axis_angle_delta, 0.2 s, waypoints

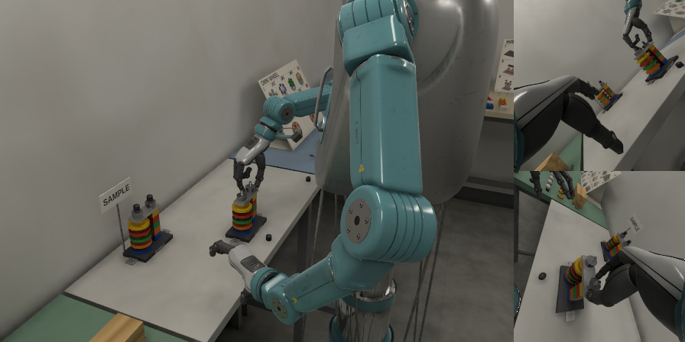R 348 -74 126, -1 1 -100, 64 77 0, 18, tips 15 24 124, 15 70 126, 7 44 74. L 274 250 82, 55 -33 -77, -66 40 -64, 96, tips 15 12 123, 21 -106 124, 4 -106 125. Base. Camera -36 970 710, 30 -85 -44, -94 -33 0

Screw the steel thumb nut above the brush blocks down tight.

right position: 0.0 0.0 0.0; gripper: 1.0; thumb: 0.0 0.4 0.0; index: 0.0 -0.7 0.0; middle: 0.0 0.0 0.0
left position: 0.0 0.0 0.0
base: 0.0 0.0 0.0
